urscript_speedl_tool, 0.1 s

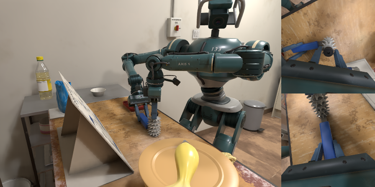R 13 398 800, 21 77 -61, -94 0 -33, 34. L 55 314 676, 0 100 0, -11 0 -99, 40. Base. Camera 414, 0 32 95, 100 0 0

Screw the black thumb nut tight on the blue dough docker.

speedl(in_tool([0.000, 0.000, 0.000, 0.00, 0.00, 0.00]), a=5) # right
rq_move(255) # right
speedl(in_tool([0.000, 0.000, 0.000, 0.00, 0.01, -1.94]), a=5) # left
rq_move(163) # left
set_base([0.000, 0.000, 0.00])
